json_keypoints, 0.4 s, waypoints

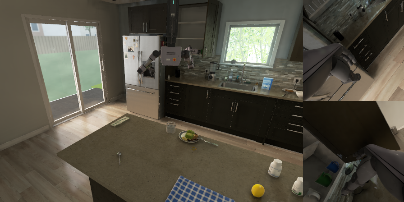R 625 -464 593, 88 -43 -21, -44 -90 0, 96, tips 15 -12 123, 26 106 124, 5 106 125, -16 106 122, -40 102 103. L 397 304 195, 6 -6 -100, -70 71 -8, 35, tips 15 -21 125, 23 -72 125, 5 -72 125, -11 -40 66, -27 -38 60. Base. Camera -2486 15 852, 92 10 -37, 11 -99 0
{"right": {"points": [519.9, -412.1, 618.0, 650.9, -411.5, 592.9, 600.0, -515.7, 593.0], "thumb": [14.9, -12.3, 123.0], "index": [25.9, 105.6, 124.4], "middle": [5.0, 105.9, 125.4], "ring": [-16.1, 106.0, 121.6], "little": [-39.7, 101.9, 103.2]}, "left": {"points": [390.2, 311.3, 314.5, 377.9, 323.7, 192.6, 417.0, 284.6, 197.3], "thumb": [15.2, -21.1, 124.8], "index": [22.7, -71.5, 125.0], "middle": [5.0, -71.6, 125.4], "ring": [-11.3, -40.3, 66.0], "little": [-27.1, -37.9, 59.8]}, "base": [0.0, 0.0, 0.000]}

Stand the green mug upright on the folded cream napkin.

{"right": {"points": [520.9, -412.9, 619.4, 651.8, -412.3, 594.5, 600.9, -516.5, 594.6], "thumb": [15.1, -11.8, 123.0], "index": [25.7, 105.8, 124.4], "middle": [5.0, 106.0, 125.4], "ring": [-16.5, 106.1, 121.6], "little": [-39.8, 102.1, 103.4]}, "left": {"points": [392.0, 310.5, 314.4, 379.6, 323.0, 192.5, 418.4, 283.7, 197.1], "thumb": [15.3, -20.7, 124.9], "index": [22.9, -71.1, 124.9], "ring": [-11.4, -40.3, 66.6], "little": [-27.3, -37.5, 59.1]}, "base": [100.1, -55.4, -0.002]}
